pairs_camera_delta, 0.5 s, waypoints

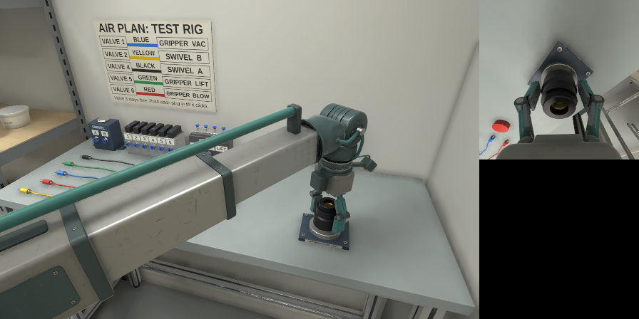R 199 132 676, 2 87 49, 40 44 -80, 67. Camera 494, -2 -87 -49

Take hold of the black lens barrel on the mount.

position x=+0 y=+0 z=+0 rotation rx=+0.0 ry=+0.1 rz=+0.0 grip=-22
